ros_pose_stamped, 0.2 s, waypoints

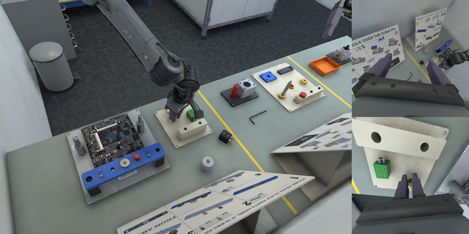R 225 -225 882, -15 -2 -99, 18 -98 0, 15. L 495 107 1239, 32 -68 -66, -84 -53 15, 94. Base. Camera 618 -595 1563, -45 43 -79, 62 78 7
right_pose: {position: {x: 0.2252, y: -0.2250, z: 0.8821}, orientation: {x: 0.993, y: 0.093, z: -0.078, w: 0.005}}
right_gripper: {position: 0.0146}
left_pose: {position: {x: 0.4950, y: 0.1072, z: 1.2389}, orientation: {x: 0.812, y: -0.413, z: 0.324, w: 0.254}}
left_gripper: {position: 0.0940}
base: {forward: 0.0000, left: 0.0000, turn_left: 0.000}

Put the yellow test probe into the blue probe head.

right_pose: {position: {x: 0.2269, y: -0.2304, z: 0.9042}, orientation: {x: 0.995, y: 0.083, z: -0.048, w: 0.012}}
right_gripper: {position: 0.0000}
